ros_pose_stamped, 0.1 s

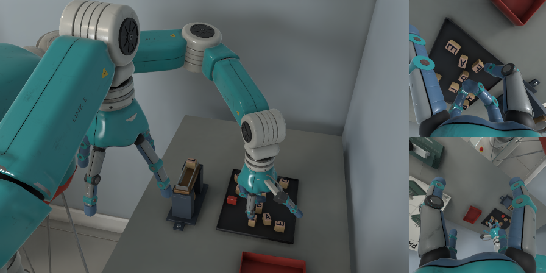R 349 66 323, 0 0 -100, 0 100 0, 126, tips 0 -73 123, 72 0 123, 0 72 123, -72 0 123. L 469 345 56, 0 0 -100, 9 -100 0, 33, tips 0 23 123, 99 0 106, 0 -23 123, 17 0 87. Camera 644 -274 704, -35 73 -58, 90 44 0
right_pose: {position: {x: 0.3486, y: 0.0661, z: 0.3234}, orientation: {x: 0.000, y: -1.000, z: 0.000, w: 0.001}}
right_gripper: {position: 0.1261}
right_thumb: {thumb_x: 0.0000, thumb_y: -0.0725, thumb_z: 0.1232}
right_index: {index_x: 0.0724, index_y: 0.0000, index_z: 0.1233}
right_middle: {middle_x: 0.0000, middle_y: 0.0724, middle_z: 0.1233}
right_ring: {ring_x: -0.0724, ring_y: 0.0000, ring_z: 0.1233}
left_pose: {position: {x: 0.4695, y: 0.3454, z: 0.0563}, orientation: {x: 0.999, y: 0.045, z: -0.001, w: 0.001}}
left_gripper: {position: 0.0334}
left_thumb: {thumb_x: 0.0000, thumb_y: 0.0235, thumb_z: 0.1233}
left_index: {index_x: 0.0985, index_y: 0.0000, index_z: 0.1064}
left_middle: {middle_x: 0.0000, middle_y: -0.0233, middle_z: 0.1233}
left_ring: {ring_x: 0.0167, ring_y: 0.0000, ring_z: 0.0869}

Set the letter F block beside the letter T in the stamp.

right_pose: {position: {x: 0.3486, y: 0.0661, z: 0.3233}, orientation: {x: 0.000, y: -1.000, z: 0.000, w: 0.000}}
left_pose: {position: {x: 0.4685, y: 0.3468, z: 0.0454}, orientation: {x: 0.999, y: 0.044, z: -0.001, w: 0.001}}
left_gripper: {position: 0.0333}
left_thumb: {thumb_x: 0.0000, thumb_y: 0.0236, thumb_z: 0.1236}
left_index: {index_x: 0.0978, index_y: 0.0000, index_z: 0.1057}
left_middle: {middle_x: 0.0000, middle_y: -0.0237, middle_z: 0.1234}
left_ring: {ring_x: 0.0166, ring_y: 0.0000, ring_z: 0.0869}
